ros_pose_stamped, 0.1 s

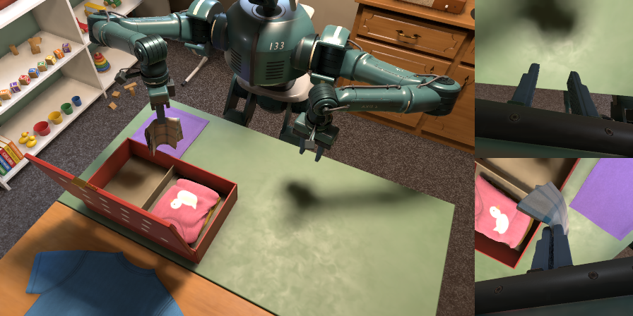R 438 -159 222, 13 1 -99, -77 -64 -10, 3. L 327 247 131, 0 0 -100, -20 -98 0, 39. Base. Camera 996 314 946, -56 -25 -79, -39 92 -1
right_pose: {position: {x: 0.4384, y: -0.1594, z: 0.2216}, orientation: {x: -0.903, y: 0.426, z: -0.056, w: 0.030}}
right_gripper: {position: 0.0027}
left_pose: {position: {x: 0.3265, y: 0.2475, z: 0.1310}, orientation: {x: -0.995, y: 0.100, z: 0.002, w: 0.002}}
left_gripper: {position: 0.0387}
base: {forward: 0.0000, left: 0.0000, turn_left: 0.000}

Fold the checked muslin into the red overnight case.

right_pose: {position: {x: 0.4674, y: -0.1851, z: 0.2230}, orientation: {x: -0.868, y: 0.491, z: -0.067, w: 0.038}}
right_gripper: {position: 0.0055}
left_pose: {position: {x: 0.3265, y: 0.2472, z: 0.1309}, orientation: {x: -0.995, y: 0.100, z: 0.002, w: 0.002}}
